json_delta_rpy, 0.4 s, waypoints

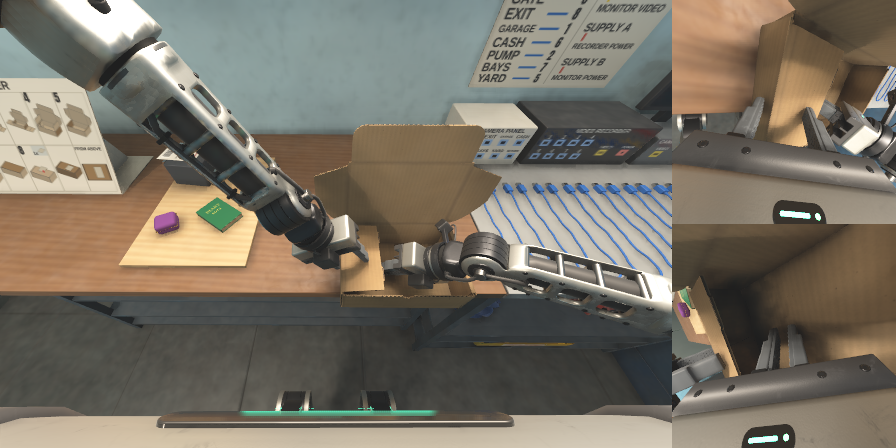R 356 -111 21, 28 58 -76, -2 -79 -61, 13. L 348 -28 79, 10 -48 -87, -1 -88 48, 55. Base. Head 0 52. Camera 114 1 496, 62 0 -79, 0 -100 0

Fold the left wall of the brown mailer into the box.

{"right": {"position": {"x": -0.2, "y": -3.8, "z": -7.2}, "rotation": {"roll": -1.0, "pitch": 0.5, "yaw": -0.1}, "grip": 0.13}, "left": {"position": {"x": 0.2, "y": -3.6, "z": -11.6}, "rotation": {"roll": 11.0, "pitch": -0.2, "yaw": -0.1}, "grip": 0.45}, "base": {"forward": -0.1, "left": 0.0, "turn_left": 0.0}}
